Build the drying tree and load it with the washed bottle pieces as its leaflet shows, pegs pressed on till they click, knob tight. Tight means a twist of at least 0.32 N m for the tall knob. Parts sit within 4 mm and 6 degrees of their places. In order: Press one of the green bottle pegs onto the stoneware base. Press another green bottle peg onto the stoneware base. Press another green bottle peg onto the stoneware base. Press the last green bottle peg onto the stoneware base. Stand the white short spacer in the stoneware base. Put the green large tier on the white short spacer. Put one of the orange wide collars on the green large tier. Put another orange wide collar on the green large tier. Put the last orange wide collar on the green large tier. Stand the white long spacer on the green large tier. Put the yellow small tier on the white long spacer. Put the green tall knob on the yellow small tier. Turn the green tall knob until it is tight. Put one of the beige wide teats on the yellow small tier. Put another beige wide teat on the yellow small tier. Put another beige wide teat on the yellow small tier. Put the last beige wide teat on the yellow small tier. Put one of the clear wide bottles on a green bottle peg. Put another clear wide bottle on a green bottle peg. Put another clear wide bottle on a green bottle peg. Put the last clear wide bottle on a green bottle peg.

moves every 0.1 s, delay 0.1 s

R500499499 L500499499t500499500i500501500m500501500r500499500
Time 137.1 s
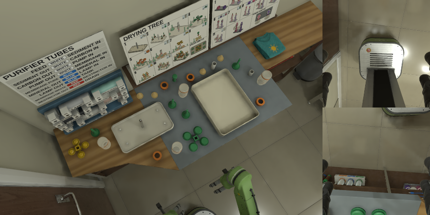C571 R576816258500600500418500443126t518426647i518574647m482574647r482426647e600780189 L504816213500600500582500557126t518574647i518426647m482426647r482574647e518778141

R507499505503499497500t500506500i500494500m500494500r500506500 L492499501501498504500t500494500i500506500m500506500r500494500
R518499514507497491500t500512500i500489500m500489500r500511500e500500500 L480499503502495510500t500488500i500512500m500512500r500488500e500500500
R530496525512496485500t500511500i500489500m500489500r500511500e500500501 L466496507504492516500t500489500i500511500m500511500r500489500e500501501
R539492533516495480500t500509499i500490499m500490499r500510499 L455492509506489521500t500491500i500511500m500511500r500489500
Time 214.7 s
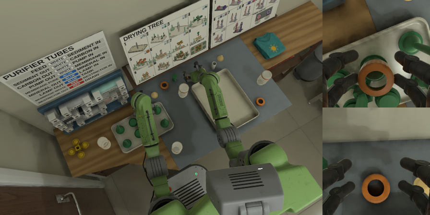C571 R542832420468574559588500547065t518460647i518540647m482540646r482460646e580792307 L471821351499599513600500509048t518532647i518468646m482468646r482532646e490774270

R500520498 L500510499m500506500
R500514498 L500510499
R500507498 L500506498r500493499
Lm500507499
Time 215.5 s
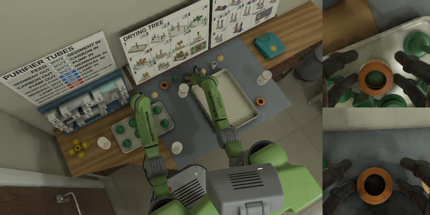C571 R542841419468574559588500547065t518460647i518540647m482540646r482460646e580794307 L470826351499599514600500509048t518532647i518468646m482467647r482532647e490777269

Rt500505500i500495500m500495500r500505500 Lt500505500i500495500m500502499r500499499
R500500498 Lt500508499i500492500m500497499r500504499
R500500498500500499500t500505500i500495500m500495500r500505500 Lt500507500m500496500r500505500
Rt500505500i500495500m500495500r500505500 Lt500504500m500495500r500506500
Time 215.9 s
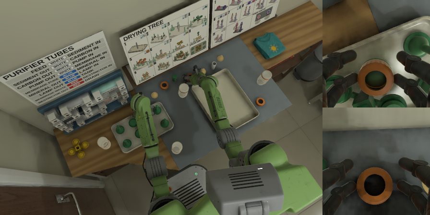C571 R542841419468574559588500547057t518464647i518537647m482536646r482464646e580794307 L470826351499599514600500509059t518538646i518463646m482466646r482534646e490777269

R500498499t500504499i500494499m500494499r500506499 Lm500495500r500505500
Rt500514497i500480496m500480496r500520496 Lm500496500r500504500
Rt500503500i500496500m500496500r500503500
Rt500497501i500504501m500500501r500500501
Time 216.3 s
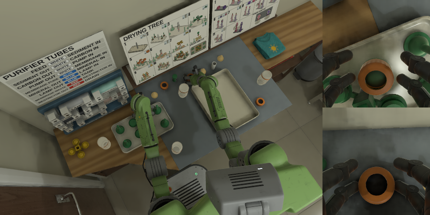C571 R542841419469574559588499547041t518471646i518528645m482532646r482468646e580794307 L470826351499599514600500509064t518540647i518460646m482461646r482539646e490777269

R500497499 L500498499
R500486498 L499491499
R500472497 L499482499
R503458491 L499474499
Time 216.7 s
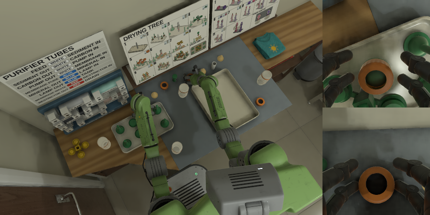C571 R542839419469575559588499547046t518469647i518531646m482533647r482467647e580794307 L470825352499599514600500509064t518540647i518460646m482460646r482540646e490776269

R508450483 L499471497500501500500
R516452471r500502500 L500473493501506500500
R521457460500499500500m500498499 L501476489503511500500e500499494
R514465452499497500500e510501467 L503477485504516500500
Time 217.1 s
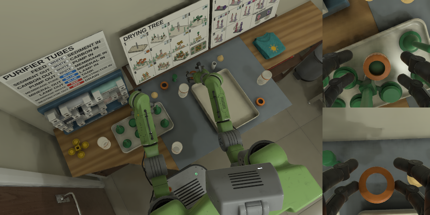C571 R545821413469574560588499547047t518468647i518531646m482533647r482467647e581790301 L470815351499599514600500506064t518540647i518460646m482460646r482540646e489771269

R502471450499494500500 L504476484504520500500
R481479456499489500500m500498500r500502499 L504474484505522499500
R464486463499484500500r500503499 L504472486504520499500
R451489467499482500500m500497500 L502474493502508499500e498492498
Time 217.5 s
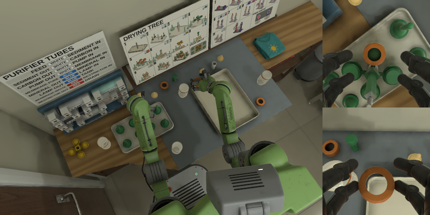C571 R546809394464574557584499554047t518468647i518531646m482533646r482467647e584791288 L471805345504598521598501480064t518540647i518460646m482460646r482540646e489771264

R445491467499481500500 L501477502500494499500e499491507
R443493465499481500500 L500485508499484500500
R444495462500480500500 L499493511498480500500
R447496461500480501500 L497498510498478500500
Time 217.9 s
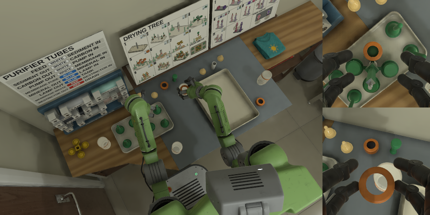C571 R524805380452575546568499573047t518468647i518531646m482533647r482468646e582789286 L472795345504597523598500482064t518540647i518460646m482460646r482540646e489768264

R451494461499480501500m500496500 L493498509499478500500
R455493459499480501500 L483498505501479501500
R457492454500480501500r500503500 L472498500504482501500
R460493451500480500500e492500499 L463499492507489501500e494502497
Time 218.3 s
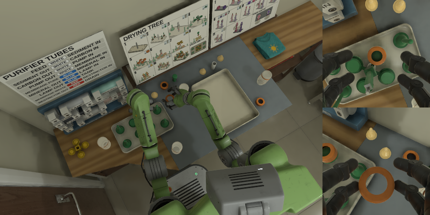C571 R504803364441574531546499589047t518468647i518531646m482532647r482467646e579787285 L468795349497598521599500513064t518540647i518460646m482460646r482540646e489764268

R461494449499480500500 L459501486510495502500
R462499449499480500500m500497499 L459506481511498503500
R463507451499481501500 L462510480510498503500
R471521460499485501500r500504499 L468513482507497502500
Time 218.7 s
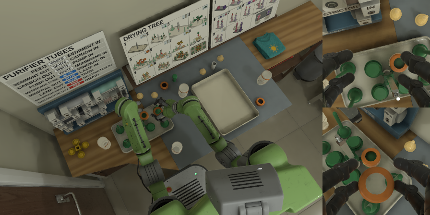C571 R487801344435575514520499598047t518468647i518531646m482532647r482467647e576787284 L452796345492595532597500524064t518540647i518460646m482460646r482540646e485769262

R480534471499489500500 L475514485506496502500
R490536484500494500500 L483512489504497502500
R496529493500497501500m500496499 L489509491503497502500
R500516498r500504500 L494504495
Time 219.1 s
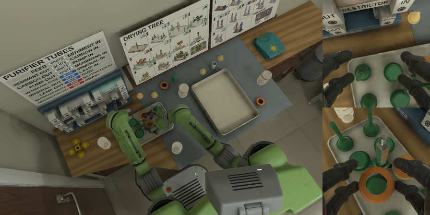C571 R478813331434575503504500600047t518468647i518531646m482532647r482468646e575791282 L441801339489591539596500528064t518540647i518460646m482460646r482540646e483776254

Le496511504
Re500499500 Le497509506
hold
hold
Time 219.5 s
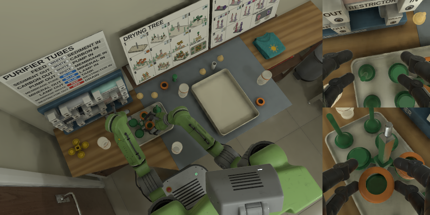C571 R478817331433574502503500600047t518468647i518531646m482532646r482467647e576792281 L439803338487590541595500530064t518540647i518460646m482460646r482540646e483779254

Rr500505499
hold
R501500499e501495499
R503505500m500496500e502496499
R504510500e503500498 L501499499
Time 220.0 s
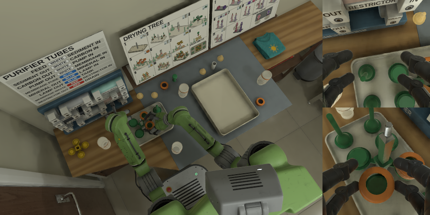C571 R478817331433574502503500600047t518468647i518531646m482532646r482468647e576791281 L439803338487591540596500530064t518540647i518460646m482460646r482540646e483779254

R503513500e502506499 Le500500501
R501511501
R501510501
R501509500m500495499
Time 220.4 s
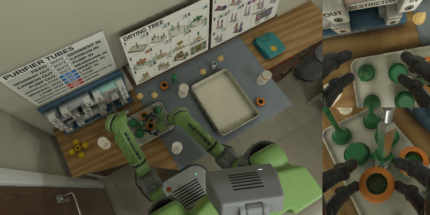C571 R478822331433574502503500600047t518468647i518531646m482533647r482468647e577792280 L439803338487590541595501530064t518540647i518460646m482460646r482540646e483779254

R500505498
R499501496
hold
hold
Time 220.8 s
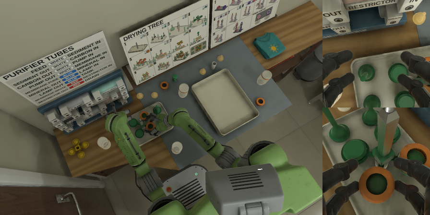C571 R478824331433574502503500600047t518468647i518531646m482532647r482468647e577793280 L439803338487591540595501530064t518540647i518460646m482460646r482540646e483779254

Rt500499500i500501500r500504499
Rt500494500i500507500m500501499r500498499
Rt500491500i500509500m500505499r500494499
Rt500493500m500507500r500493500
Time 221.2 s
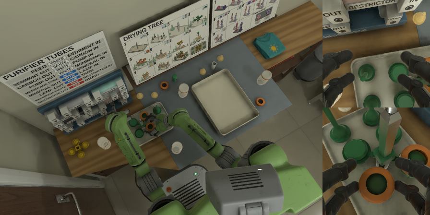C571 R478824331433574502503500600054t518465647i518535646m482533646r482467646e577793280 L439803338487591540596501530064t518540647i518460646m482460646r482540646e483779254

Rm500506500r500494500
hold
Rm500502500r500498500
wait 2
R501486499 L505494501499504500500
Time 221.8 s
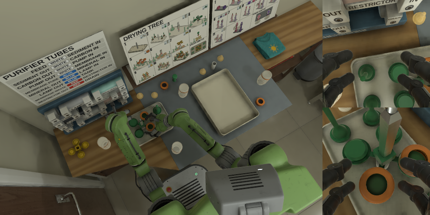C571 R478824331433574502503500600064t518460647i518540646m482540646r482460646e577793280 L439803338487591540596501530064t518540647i518460646m482460646r482540646e483779254

R501472498 L511489502499510500500
R500457497 L517483504499515499500
R501454498500501500500 L521480505498518499500
R508461504500503499500 L525476507497521500500
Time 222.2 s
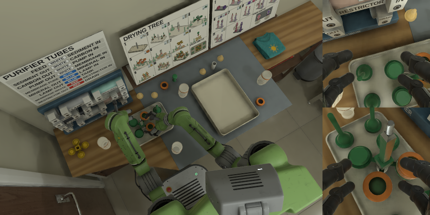C571 R478814330433574503503500600065t518460647i518540646m482540646r482460646e576790281 L443799340492591541598500518064t518540647i518460646m482460646r482540646e483776255

R518475513499506498500e499494505 L529474509497524500500e497484516
R532489525499511496500e504501503 L534474509498524500500e499484515
R542499535499514495500e508502501 L538478510498523500500e503484513
R548504541499516495500e510499501 L542482510499519500500e507485510
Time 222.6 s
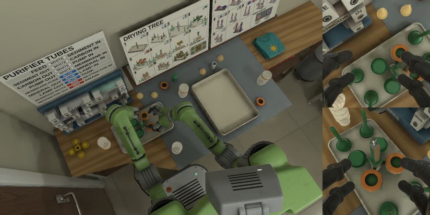C571 R485803336435576508512500599065t518460647i518540646m482540646r482460646e576787282 L454789343504592538599501486064t518540647i518460646m482460646r482540646e482770260

R550507543499517495500e509499501 L544487509500514499500e510493509
R550508544499519494500e506500505 L546494508500509499500
R550508544499519494500 L546500508501504499500
R550507545498518494500 L546506507502499499500
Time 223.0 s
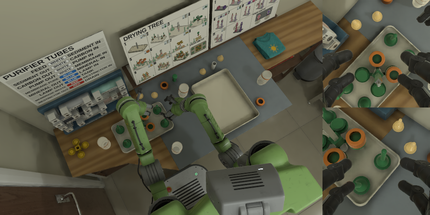C571 R505805354444580521535500594065t518460647i518540646m482540646r482460646e580787283 L472784347512593535594501465064t518540647i518460646m482460646r482540646e487766264

R551506546498518495500 L545510506503495498500
R552506544497519495500 L545514505504491498500
R553505542497520495500 L545517504504489499500
R554507537497520494500 L545518504504487499500
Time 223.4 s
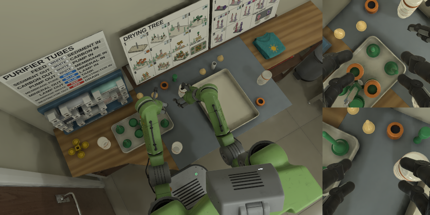C571 R526809372456585530558501582065t518460647i518540646m482540646r482460646e581785288 L491788350512591539596500471064t518540647i518460646m482460646r482540646e495772261

R557509533497521494500 L544519504504486499500
R559509529496521495500 L541519506505487499500
R561506526496521496500 L538520508505487499500
R563506520496522496500 L529522514505489499500
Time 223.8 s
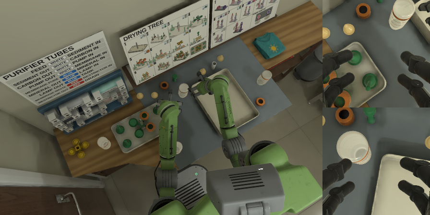C571 R549812387471589535578501562065t518460647i518540646m482540646r482460646e583783294 L509796353504589546599501490064t518540647i518460646m482460646r482540646e503778257

R565507513495522496500 L518525519504491500500
R565508506494522496500 L502525523503495500500
R564507501494521496500 L488523526503499500500
R565508495494521497500 L478522529503502500500
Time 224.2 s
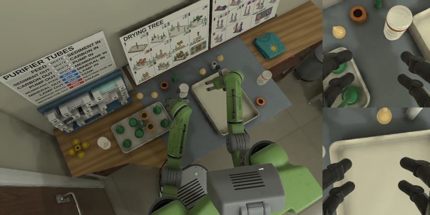C571 R576815393486593534593501536065t518460647i518540646m482540646r482460646e587781298 L517806361498587550600501503064t518540647i518460646m482460646r482540646e507783259

R567508492495521498500 L473521530503503500500
R567507488495520498500 L472520531503505500500
R566506486494520498500 L474520532503506500500
R565504485494520499500 L478519534504507499500
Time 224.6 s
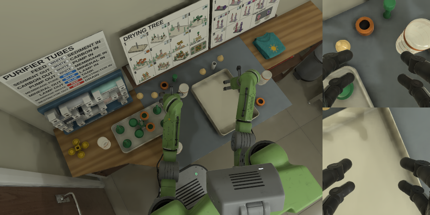C571 R604819390497596529600501507065t518460647i518540646m482540646r482460646e593779299 L508815374500585553600501499064t518540647i518460646m482460646r482540646e504784267

R565504485494520500500 L482519536506508499500
R565504485494520500500 L485516538508510499500
R563505484494519500500 L487514538508511499500
R556509484495517500500 L492512535508511499500
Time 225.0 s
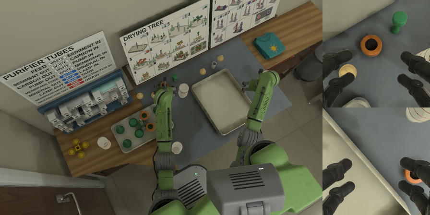C571 R631821384504598520598501479065t518460647i518540646m482540646r482460646e601776302 L501823389507582557599500488064t518540647i518460646m482460646r482540646e499783277

R547514487496514501500 L496511531508510499500
R530520491498509500500 L498508524507508499500
R514522495499505499500 L499504517505506499500
R503515497 L499501508503504499500
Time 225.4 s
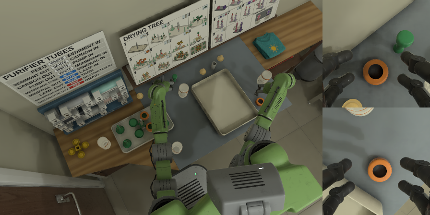C571 R650827379505599513592501460065t518460647i518540646m482540646r482460646e609776305 L500828403516576563597500474064t518540647i518460646m482460646r482540646e496779286

R500505498
hold
hold
hold
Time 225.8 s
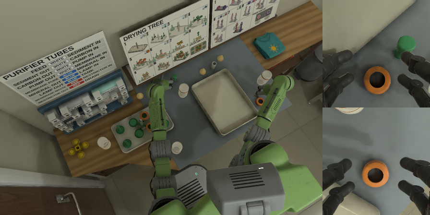C571 R651831379506599512591499458065t518460647i518540646m482540646r482460646e609777304 L500829405519574564596500471064t518540647i518460646m482460646r482540646e495778288

hold
R500513498 L501513500
R501526497 L501526500
R501531497e500507499 L502531498e501508504
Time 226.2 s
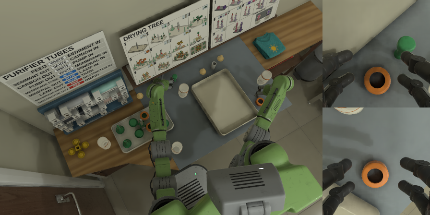C571 R652835378506599512591499458065t518460647i518540646m482540646r482460646e609780304 L500832406519574564596500471064t518540647i518460646m482460646r482540646e495779289

R501524499 L502525498
R500514499 L501515498
L500505498
R499499498
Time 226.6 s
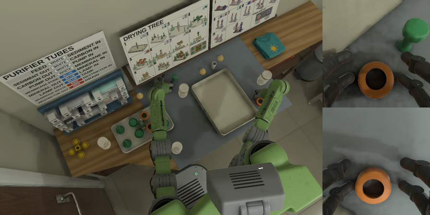C571 R652843378506599512591499459065t518460647i518540646m482540646r482460646e609781304 L501841406519574564596500471064t518540647i518460646m482460646r482540646e495781289

hold
hold
R500499499
R500499499500500501500t500505500i500495500m500495500r500505500 Lt500495500i500505500m500505500r500495500
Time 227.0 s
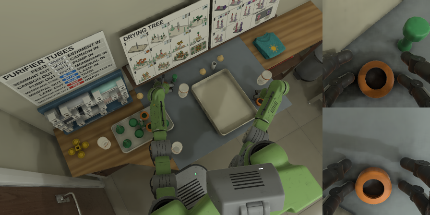C571 R652843378506599512591499459065t518460647i518540646m482540646r482460646e609781304 L501841405519574564596500471064t518540647i518460646m482460646r482540646e495781289

R499499499
R498498498t500505500i500495500m500495500r500505500 Lt500495500i500505500m500505500r500495500
Rt500505500i500495500m500495500r500505500 Lt500495500i500505500m500505500r500495500
Ri500495500m500495500r500505500 Lt500496499i500506499m500506499r500494499
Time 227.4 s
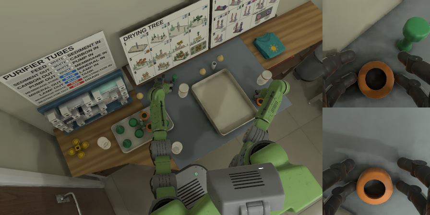C571 R652843378505599512591500459056t518464647i518536646m482536646r482464646e609781304 L501841406519574564596500471055t518536647i518464646m482464646r482536646e495781289

Rt500513497i500481496m500481496r500519496 Lt500486497i500520496m500520496r500480496
R500499499t500502500i500498500m500498500r500503500 Lt500497500i500503500m500504500r500496500
Rt500497501i500504501m500500501r500500501 Lt500503501i500495501m500500501r500500501
hold
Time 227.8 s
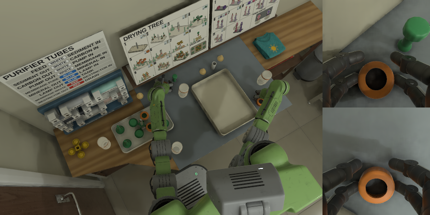C571 R652843378505599512591500459034t518474645i518524645m482532646r482468646e609781304 L501841406519574564596500471032t518525645i518477645m482468646r482532646e495781289

Li500495501
Rm500499500
Rr500502500
Lr500498500
Rm500498499
Rr500502499 Lm500502499
L499499498r500498500
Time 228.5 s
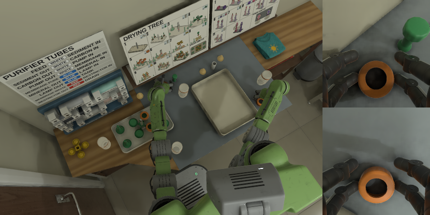C571 R652843378505599512591500459048t518468647i518532647m482533647r482467647e609781304 L501841406519574564596500471048t518532646i518468647m482467647r482533647e495781289

R500497499 L499497498
R499486498r500503500 L499489498r500497499
R497473498 L499479499
R488459498500497500500 L500470498
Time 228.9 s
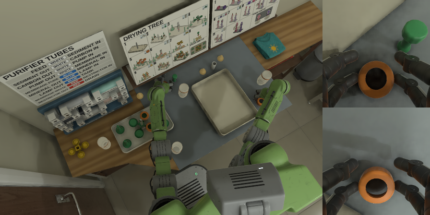C571 R652840378505599512591500458048t518468647i518532647m482533646r482467647e609780304 L501839406519574564596500471048t518532646i518468647m482467646r482533647e495781289

R477453499500494500500m500497500e492488498 L500466496
R460460500500490500500e486501498 L501469490499498500500m500503500
R445473500500486500500r500503499e482511497 L503476482497495501500
R437483500499484501500e480511495 L506480472496491501500e505504492
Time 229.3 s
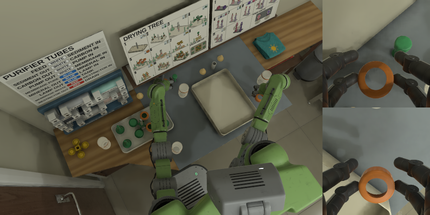C571 R640824378505599514595500468048t518468647i518532647m482533647r482468647e605777302 L501827403518575564596500473048t518532646i518468647m482467647r482532646e496779287

R436486501499483501500e480507496 L508479464495488501500r500497500e512510476
R435487501499483501500 L510479456494486501500
R433488501499483501500e482504501 L511480451492484501500m500504500
R432487502500483501500m500496499 L506477451492482500500
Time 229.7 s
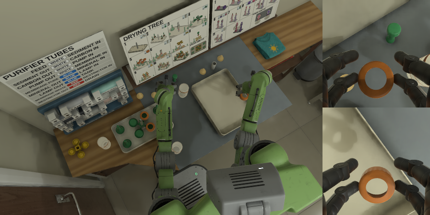C571 R610817379501599514600500494048t518468647i518532647m482533647r482468646e595780299 L505817385504580559600500493048t518532646i518468647m482467647r482532647e502784273

R434488502500483501500 L499479453493481500500
R434486500499483501500r500503500e483497505 L488479455494479500500m500504499
R434485497499483501500 L477480458496478500500
R434487495500483501500 L464482465498478500500
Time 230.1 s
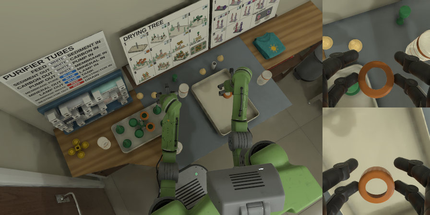C571 R587813380498599513599500515048t518468647i518532647m482532646r482467647e589780300 L502810369490584553598500517048t518532646i518468647m482468647r482533647e504784265

R434489494500484501500m500496500 L456486473500479500500
R435488492500484501500 L452489478501480501500
R436485491500484501500e480491507 L452490480501480501500r500496499
R436485488500484501500e479492507 L451490482502481502500
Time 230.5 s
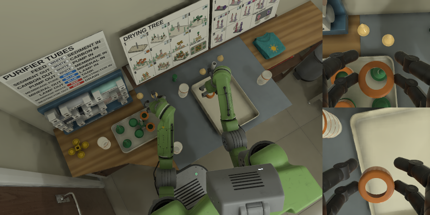C571 R560808378495599513593500537048t518468647i518532647m482532647r482467647e582776301 L484804359475583549589500545048t518532646i518468647m482468647r482533647e501784258

R437486485500484501500r500504499 L449490483502483502500
R438487482500485501500 L449492483503484503500
R438487479500485501500 L451494482503486503500
R438487477500485500500m500496499r500504500 L452496478503488504500
